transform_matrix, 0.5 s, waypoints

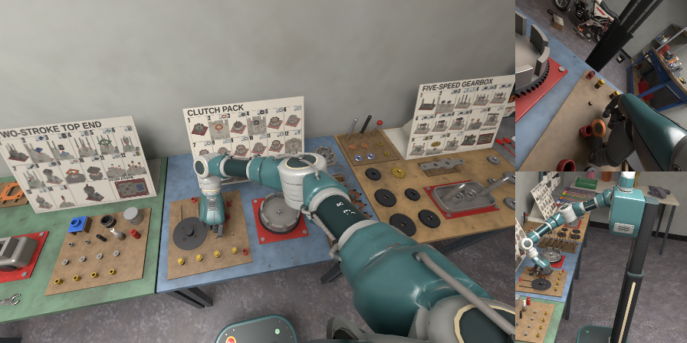R 452 52 814, -2 5 -100, -100 8 2, 24, tips 16 20 107, 16 74 108, 6 43 74, -10 40 66, -21 39 60. Base. Head -11 53. Camera 128 -15 1525, 59 -11 -80, -19 -98 0
matrix: -0.084 -0.996 -0.015 0.452 -0.996 0.083 0.045 0.052 -0.044 0.019 -0.999 0.814; gripper: 0.024; thumb: 0.016 0.020 0.107; index: 0.016 0.074 0.108; middle: 0.006 0.043 0.074; ring: -0.010 0.040 0.066; little: -0.021 0.039 0.060
base: 0.000 0.000 0.000
head: -0.192 0.924

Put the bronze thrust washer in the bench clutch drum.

matrix: -0.084 -0.996 -0.012 0.453 -0.996 0.083 0.045 0.051 -0.044 0.015 -0.999 0.801; index: 0.017 0.074 0.108; middle: 0.006 0.044 0.074; ring: -0.010 0.040 0.065; little: -0.021 0.039 0.059
